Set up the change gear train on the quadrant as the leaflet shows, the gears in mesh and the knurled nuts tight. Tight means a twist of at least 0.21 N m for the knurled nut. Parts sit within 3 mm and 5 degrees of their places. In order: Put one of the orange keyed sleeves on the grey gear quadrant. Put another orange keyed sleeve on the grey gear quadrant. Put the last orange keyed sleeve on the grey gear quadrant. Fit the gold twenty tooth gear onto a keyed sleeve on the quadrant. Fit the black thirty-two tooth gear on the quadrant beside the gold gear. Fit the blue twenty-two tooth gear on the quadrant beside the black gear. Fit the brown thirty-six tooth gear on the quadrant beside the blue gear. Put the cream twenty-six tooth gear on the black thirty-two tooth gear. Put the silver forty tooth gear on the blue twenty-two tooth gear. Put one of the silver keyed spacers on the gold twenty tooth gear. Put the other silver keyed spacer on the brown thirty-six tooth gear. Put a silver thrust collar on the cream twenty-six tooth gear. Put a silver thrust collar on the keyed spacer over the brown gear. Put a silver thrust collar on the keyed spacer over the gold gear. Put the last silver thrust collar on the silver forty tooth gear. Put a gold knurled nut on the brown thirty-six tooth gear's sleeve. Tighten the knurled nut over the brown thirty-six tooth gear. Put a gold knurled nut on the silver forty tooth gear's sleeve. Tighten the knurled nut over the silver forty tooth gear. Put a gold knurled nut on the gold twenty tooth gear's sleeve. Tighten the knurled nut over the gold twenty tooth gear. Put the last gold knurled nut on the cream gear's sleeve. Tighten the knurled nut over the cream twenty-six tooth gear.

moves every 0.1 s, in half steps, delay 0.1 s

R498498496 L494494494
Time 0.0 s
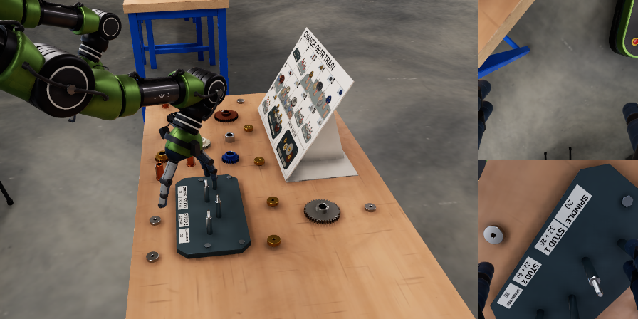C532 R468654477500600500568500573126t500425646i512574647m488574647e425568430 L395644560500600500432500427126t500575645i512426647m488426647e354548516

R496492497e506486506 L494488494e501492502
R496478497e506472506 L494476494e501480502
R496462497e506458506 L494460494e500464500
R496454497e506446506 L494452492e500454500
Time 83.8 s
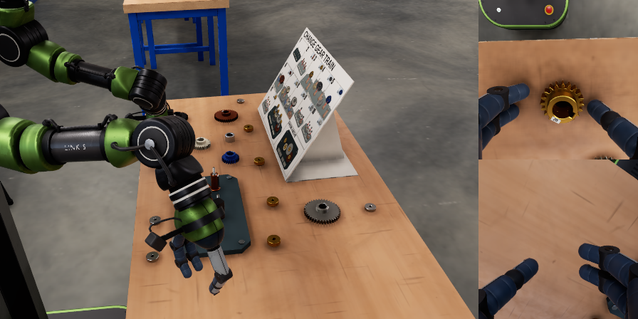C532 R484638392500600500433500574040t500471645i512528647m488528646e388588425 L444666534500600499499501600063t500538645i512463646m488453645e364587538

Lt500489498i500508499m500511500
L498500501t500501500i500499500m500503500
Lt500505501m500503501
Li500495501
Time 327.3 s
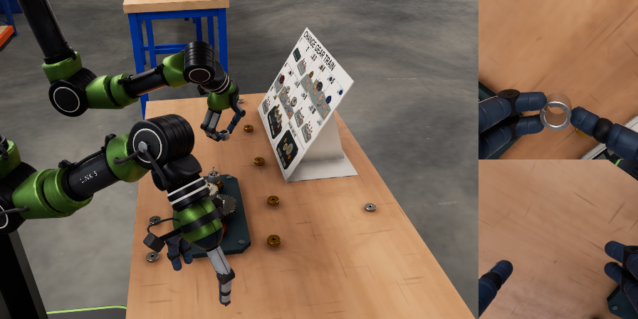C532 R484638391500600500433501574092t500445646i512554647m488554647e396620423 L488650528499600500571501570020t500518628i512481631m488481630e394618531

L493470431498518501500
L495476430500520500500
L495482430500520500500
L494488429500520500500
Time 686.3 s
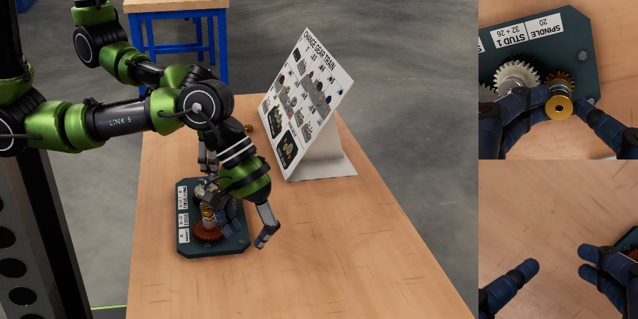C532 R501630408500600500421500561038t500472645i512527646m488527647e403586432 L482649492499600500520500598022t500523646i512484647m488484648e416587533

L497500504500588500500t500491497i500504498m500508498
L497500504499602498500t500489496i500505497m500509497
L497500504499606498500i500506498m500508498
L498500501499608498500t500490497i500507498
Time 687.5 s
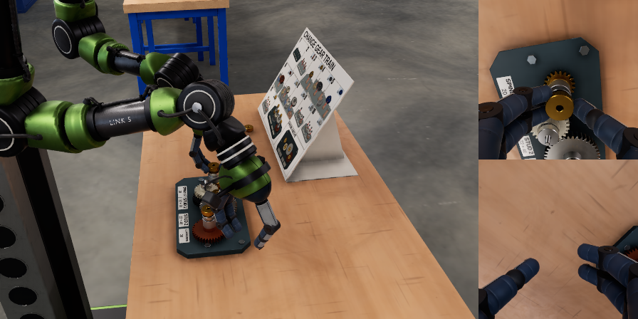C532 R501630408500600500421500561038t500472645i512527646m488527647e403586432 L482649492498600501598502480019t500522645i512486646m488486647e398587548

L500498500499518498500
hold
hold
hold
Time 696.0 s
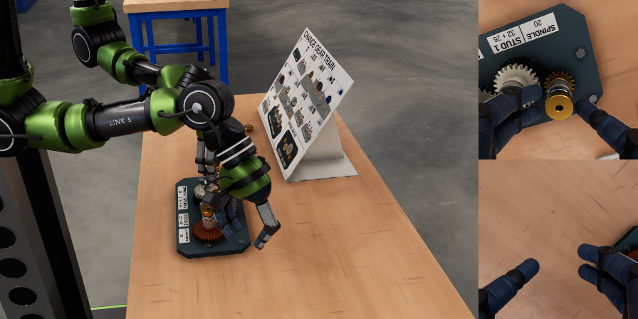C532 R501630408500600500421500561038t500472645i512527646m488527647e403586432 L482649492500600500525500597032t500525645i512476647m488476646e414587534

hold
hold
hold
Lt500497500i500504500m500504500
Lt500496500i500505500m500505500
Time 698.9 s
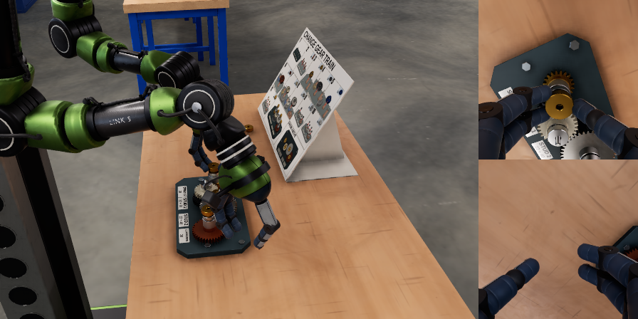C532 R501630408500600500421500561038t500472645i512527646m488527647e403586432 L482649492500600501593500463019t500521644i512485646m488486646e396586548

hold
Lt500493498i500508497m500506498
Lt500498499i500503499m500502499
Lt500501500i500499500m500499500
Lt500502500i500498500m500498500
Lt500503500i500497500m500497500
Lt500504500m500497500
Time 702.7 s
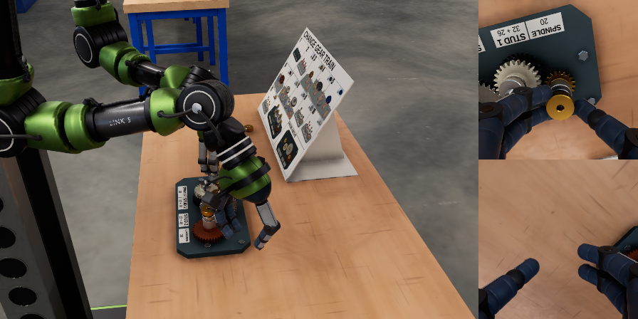C532 R501630408500600500421500561038t500472645i512527646m488527647e403586432 L482649492500600500520500598020t500523645i512486646m488485647e416587533

L496500502500564500500i500510497m500511496
L497498504500590500500
L499498503499602498500
L499498503499606498500m500510496
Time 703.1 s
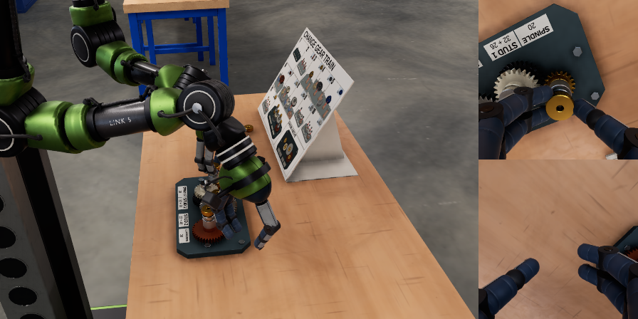C532 R501630408500600500421500561038t500472645i512527646m488527647e403586432 L482649492499600500545500589019t500522645i512486646m488486646e413588536

L499498503499606498500
L498498501499608498500
L500498500499608498500
L500498500499608498500
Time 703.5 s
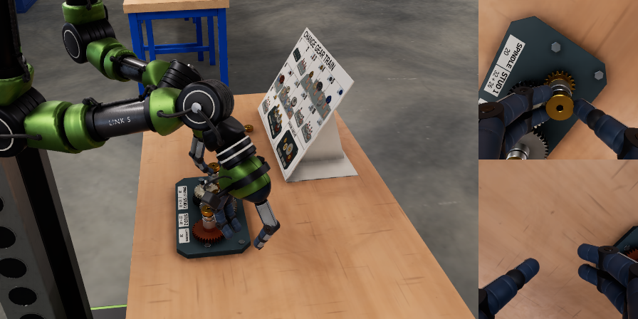C532 R501630408500600500421500561038t500472645i512527646m488527647e403586432 L482649492499600500586501550019t500522645i512486647m488486646e405588542

L500498500499606498500
L499498498499606498500
L499498498498602496500
L499498498498574496500
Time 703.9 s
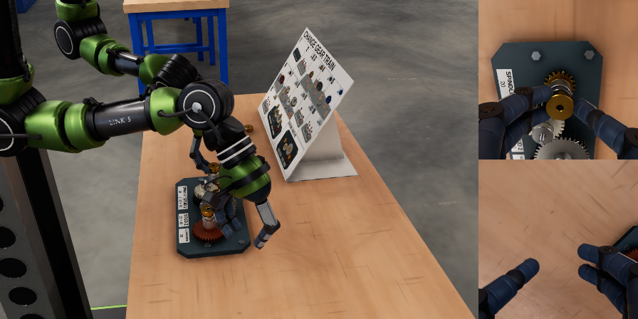C532 R501630408500600500421500561038t500472645i512527646m488527647e403586432 L482649492498600501600502494019t500522645i512486647m488486646e399587547

L501498497498542496500
hold
L501498497499506498500
hold
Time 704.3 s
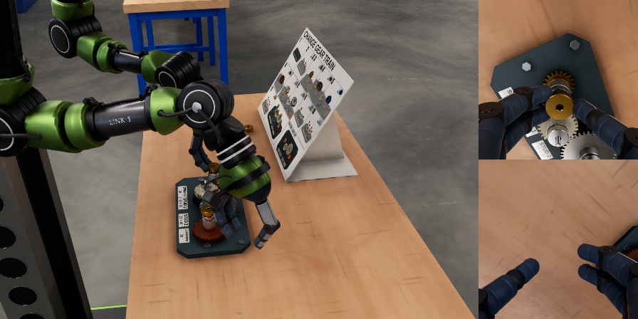C532 R501630408500600500421500561038t500472645i512527646m488527647e403586432 L482649492500600501593501463019t500522644i512486647m488486646e396586548

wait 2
Lt500492498i500508497m500507498
Lt500497499i500503499m500503499
Lt500501500i500499500m500499500
Lt500502500i500498500m500498500
Lt500504500i500497500m500497500
Lt500505500i500497500m500497500
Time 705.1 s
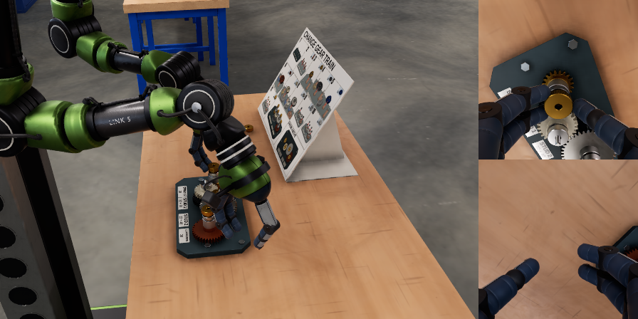C532 R501630408500600500421500561038t500472645i512527646m488527647e403586432 L483649492500600500592500462022t500523645i512483647m488483647e396586548

L497500499t500502500m500497499
Lt500498500i500498499
hold
hold
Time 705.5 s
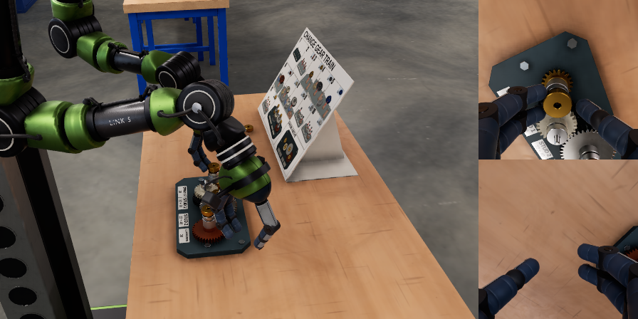C532 R501630408500600500421500561038t500472645i512527646m488527647e403586432 L483649491500600500592500462029t500526645i512480647m488480646e396586548

L496500502500494500500i500498500m500497500
L496500502501462502500t500501500i500496500m500496500
L496498502501424502500
L498498501500394500500t500502501
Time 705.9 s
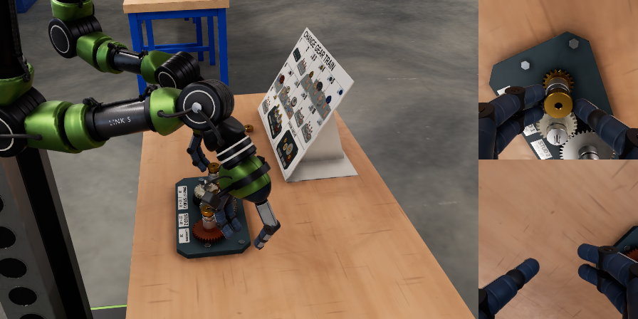C532 R501630408500600500421500561038t500472645i512527646m488527647e403586432 L482649491500600500594500467029t500524645i512478646m488478646e396586548

L500496500501378497500
L500498500501372497500
L502496499501370497500
L502498499501370497500
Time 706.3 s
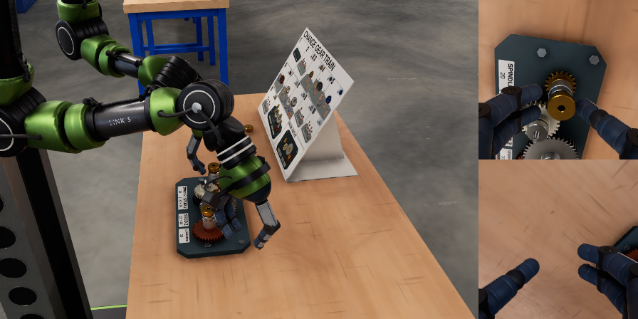C532 R501630408500600500421500561038t500472645i512527646m488527647e403586432 L482649492499600500597501526033t500526646i512475646m488476646e402587546

L502496499502370499500
L500498500502370499500m500500501
L500496500503376501500
L498498501503410501500
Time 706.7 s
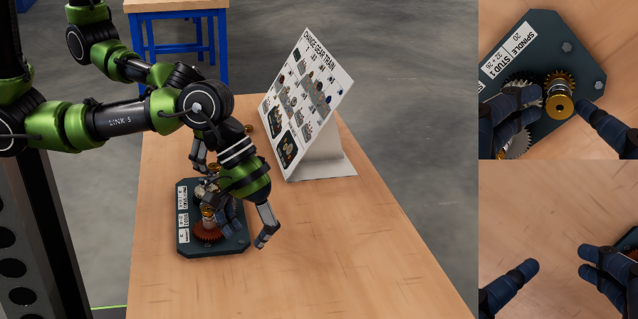C532 R501630408500600500421500561038t500472645i512527646m488527647e403586432 L482649492500600499556501583033t500526646i512475646m488476646e410588538

L498498501503448501500
L496498502501478502500
hold
hold
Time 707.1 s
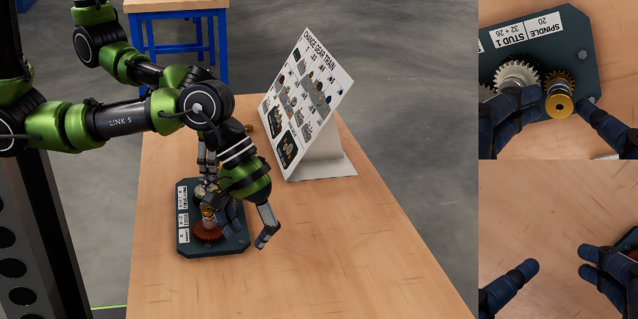C532 R501630408500600500421500561038t500472645i512527646m488527647e403586432 L482649492500600500521500598033t500526646i512475646m488476647e415587533

hold
Lt500496500i500504500m500505500
Lt500495500i500505500m500506500
Lt500495500m500506500
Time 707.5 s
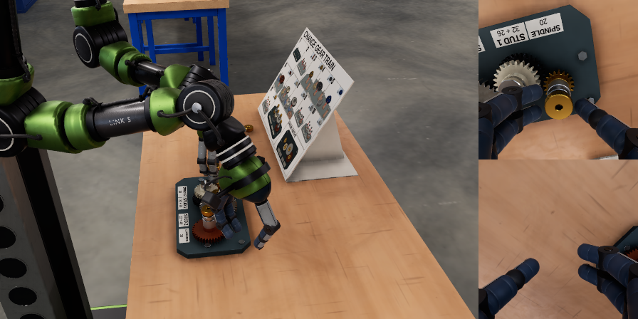C532 R501630408500600500421500561038t500472645i512527646m488527647e403586432 L482649492500600500520500598030t500524646i512477646m488478647e416587533

L497500499i500505500m500506500
Lt500500499i500505500m500506500
Li500505500m500506499
L497500499500506500500i500505500m500501499
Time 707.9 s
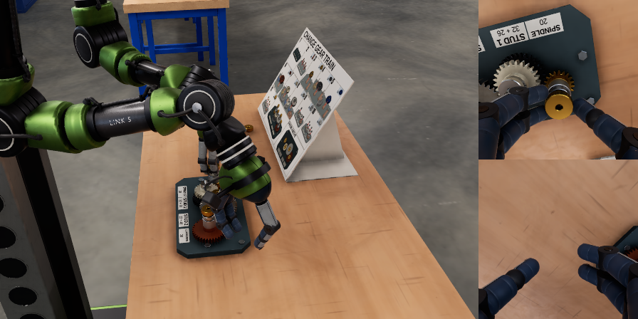C532 R501630408500600500421500561038t500472645i512527646m488527647e403586432 L482649492500600500520500598023t500523646i512483646m488483647e416587533

L498500501500532500500i500505500
L498500501500564500500t500499500i500501500m500502499
L498498501500588500500t500495499i500503499m500506499
L498500501499602498500t500491497i500506497m500508497
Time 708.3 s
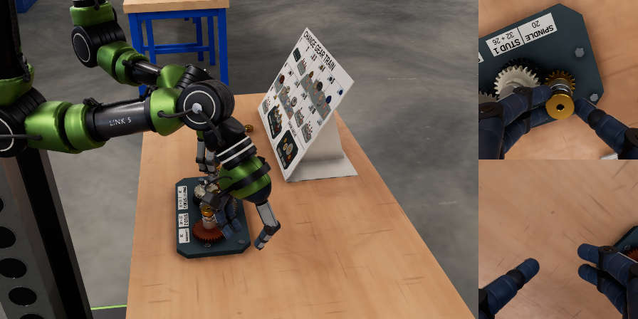C532 R501630408500600500421500561038t500472645i512527646m488527647e403586432 L483649492499600500539500592022t500524645i512485647m488485646e414587534

L498500501499606498500m500506498
L496500502499608498500m500506498
L498498501499608498500t500491497i500507497
L498498501499606498500t500492498
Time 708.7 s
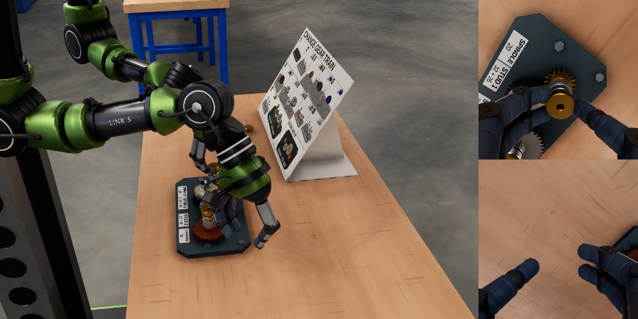C532 R501630408500600500421500561038t500472645i512527646m488527647e403586432 L482649491499600500583501556019t500522645i512485646m488487646e407588541

L499498503499606498500
L499498503499606498500
L499498503499608498500
L501498502498602496500
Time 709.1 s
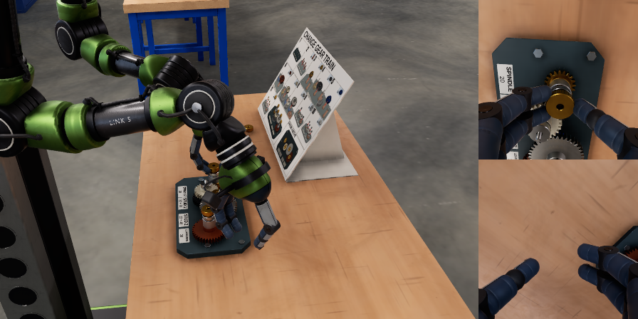C532 R501630408500600500421500561038t500472645i512527646m488527647e403586432 L482649492498600500600502501019t500522645i512485646m488486646e401587546

L500498500498574496500t500491498m500507498
L500498500498542496500
hold
hold
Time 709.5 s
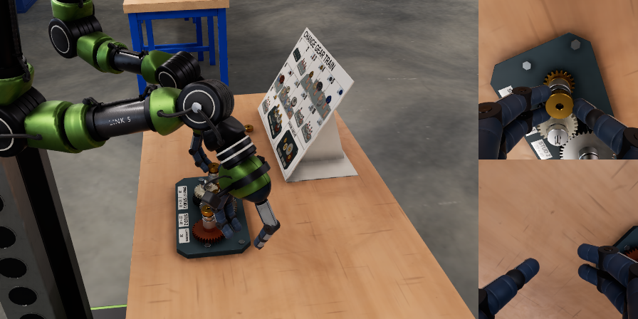C532 R501630408500600500421500561038t500472645i512527646m488527647e403586432 L482649492499600500593501464019t500522645i512485646m488486646e396586548

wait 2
Lt500493498i500507498m500506498
Lt500498499i500502499m500502499
Lt500501500i500499500m500499500
Lt500502500i500498500m500498500
Lt500503500i500497500m500497500
Lt500504500i500496500m500496500
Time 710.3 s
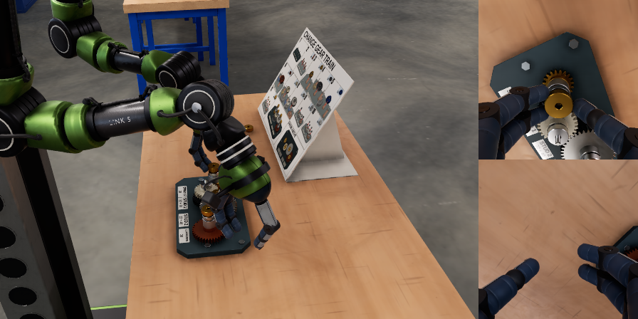C532 R501630408500600500421500561038t500472645i512527646m488527647e403586432 L483649491500600500593500462023t500523645i512482647m488484647e396586548

Li500493500m500490500
L498500501t500501500m500492500
Li500497500m500495500
Li500499500
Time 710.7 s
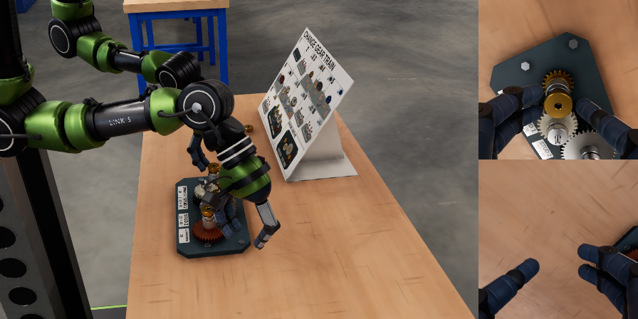C532 R501630408500600500421500561038t500472645i512527646m488527647e403586432 L483649491500600500593500462033t500526645i512476647m488476647e396586548

L498500501500494500500
L497500499500462500500
L497500499500424500500
L497500499502394499500
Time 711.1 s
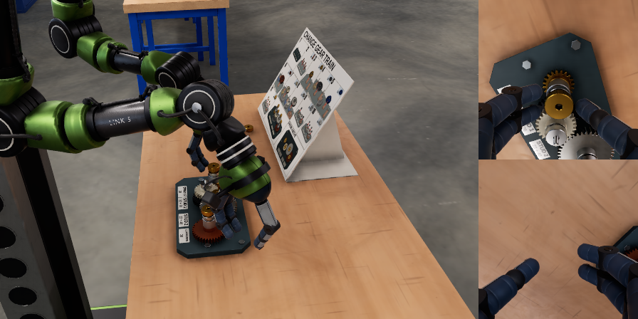C532 R501630408500600500421500561038t500472645i512527646m488527647e403586432 L482650492499600500596501472033t500526645i512476647m488475647e396586548

L499498498501378497500
L501498497501372497500
L502498499501370497500
L502498499502370499500
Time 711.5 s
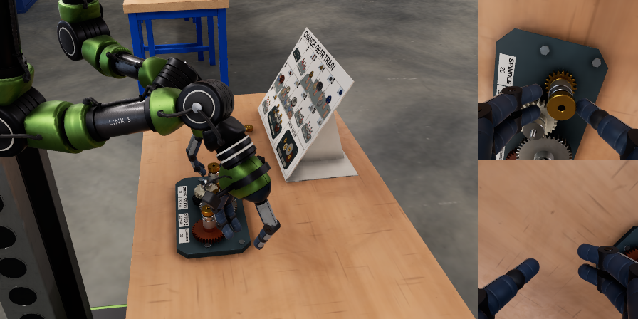C532 R501630408500600500421500561038t500472645i512527646m488527647e403586432 L482650492499600500594501535033t500526645i512476647m488475647e402587545

L500498500502370499500
L500496500502370499500
L498498501503378501500
L498498501503410501500
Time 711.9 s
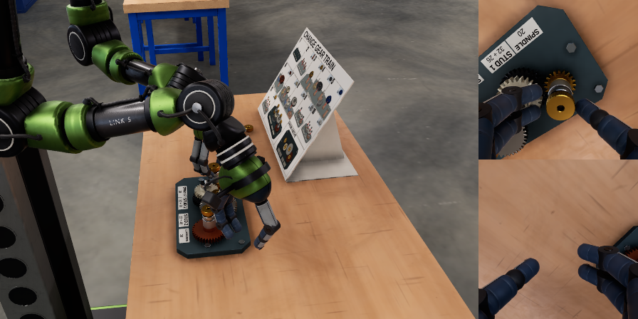C532 R501630408500600500421500561038t500472645i512527646m488527647e403586432 L482650492500600499549501587033t500526645i512476647m488475647e410588538

L496498502
L496498502501478502500
hold
hold
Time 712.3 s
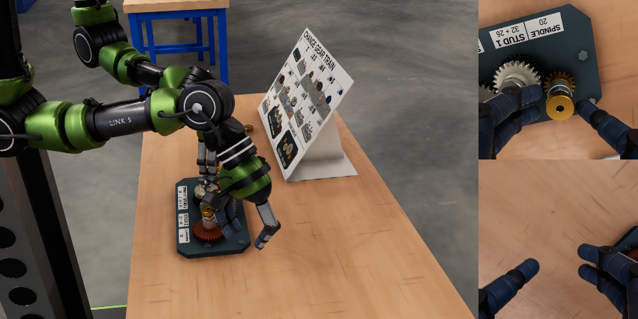C532 R501630408500600500421500561038t500472645i512527646m488527647e403586432 L482649492500600500520500598033t500526645i512476647m488475647e415587533

hold
Lt500497501i500504500m500505500
Lt500496501i500505500
Lt500496500i500505500m500506500
Lt500494500i500505500m500506500
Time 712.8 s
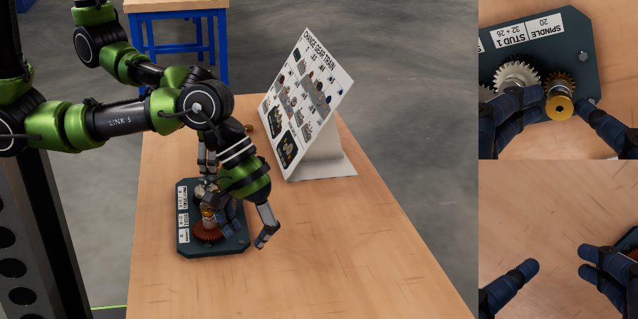C532 R501630408500600500421500561038t500472645i512527646m488527647e403586432 L482649492499600500520500598029t500524646i512478647m488478647e416587533

Lt500499500i500505500m500506500
Li500505500m500506500
Lt500500499i500505500m500501500
Li500505500
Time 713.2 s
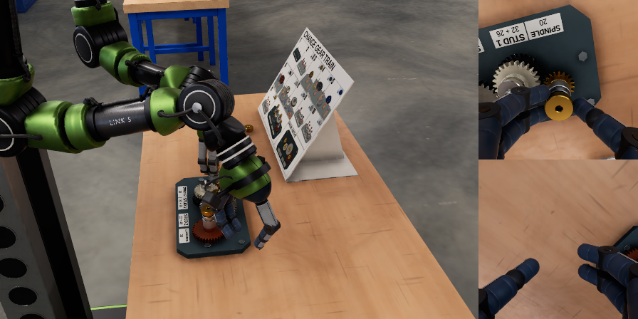C532 R501630408500600500421500561038t500472645i512527646m488527647e403586432 L482649492499600500520500598022t500523646i512484647m488483647e416587533

L498500501500506500500t500497499i500501500m500503499
L498500501500532500500t500492498i500503498m500507498
L496500502500564500500t500488497i500506497m500509497
L496500502499588498500i500507497
